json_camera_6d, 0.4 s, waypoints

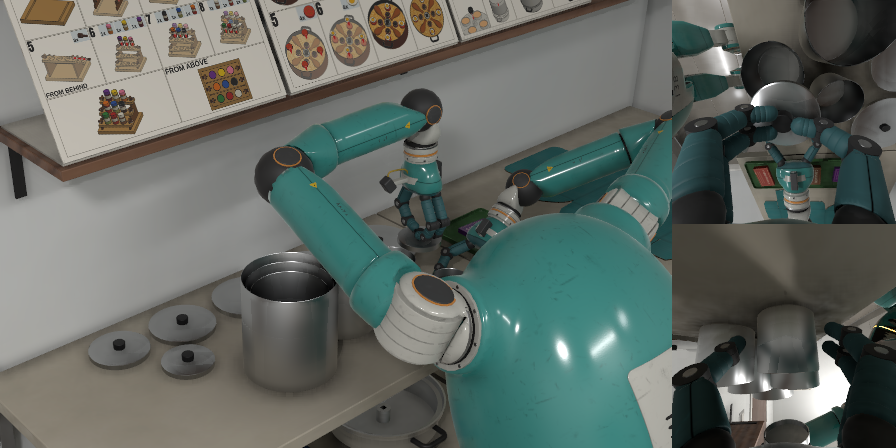R 230 118 2056, -57 80 -16, 68 36 -64, 87, tips 0 -52 145, 12 52 147, -12 52 147. L 148 20 1924, 2 91 42, -53 -35 77, 12, tips 0 16 129, 12 -14 131, -12 -14 131. Base. Camera 1110, 1 -88 -47
{"right": {"position": [0.230, 0.118, 2.056], "rotation": [0.459, 0.478, 0.748, 0.678, 0.356, -0.643], "gripper": 0.087, "thumb": [0.000, -0.052, 0.145], "index": [0.012, 0.052, 0.147], "middle": [-0.012, 0.052, 0.147]}, "left": {"position": [0.148, 0.020, 1.924], "rotation": [-0.848, 0.240, -0.472, -0.529, -0.349, 0.773], "gripper": 0.012, "thumb": [0.000, 0.016, 0.129], "index": [0.012, -0.014, 0.131], "middle": [-0.012, -0.014, 0.131]}, "base": [0.000, 0.000, 0.000]}

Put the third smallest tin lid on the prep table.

{"right": {"position": [0.263, 0.071, 2.098], "rotation": [0.459, 0.479, 0.749, 0.679, 0.355, -0.643], "gripper": 0.087, "thumb": [0.000, -0.052, 0.145], "index": [0.012, 0.051, 0.147], "middle": [-0.012, 0.051, 0.147]}, "left": {"position": [0.067, 0.022, 1.855], "rotation": [-0.831, 0.252, -0.496, -0.556, -0.334, 0.761], "gripper": 0.000, "thumb": [0.000, 0.000, 0.119], "index": [0.012, 0.001, 0.122], "middle": [-0.012, 0.001, 0.122]}, "base": [0.000, 0.000, 0.000]}
